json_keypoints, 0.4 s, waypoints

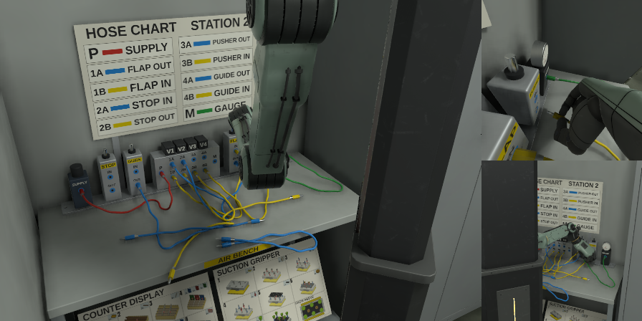R 281 -603 48, 30 -24 -92, -84 -52 -14, 0, tips 21 42 129, 25 65 133, 8 54 76, -14 52 68. Base. Camera -57 642 733, 28 -84 -46, -95 -32 0
{"arm": {"points": [245.3, -574.1, 158.9, 289.7, -597.5, 49.4, 272.9, -608.0, 46.6], "thumb": [21.0, 41.6, 128.9], "index": [24.7, 64.9, 132.7], "middle": [8.3, 53.7, 75.8], "ring": [-13.7, 52.0, 67.5]}, "base": [0.0, 0.0, 0.000]}

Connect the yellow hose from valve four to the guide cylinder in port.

{"arm": {"points": [281.3, -521.2, 220.8, 326.0, -543.5, 111.2, 309.1, -553.8, 108.2], "thumb": [26.5, 69.7, 112.1], "index": [31.4, 38.1, 111.4], "middle": [8.3, 53.7, 75.7], "ring": [-13.7, 52.1, 67.6]}}
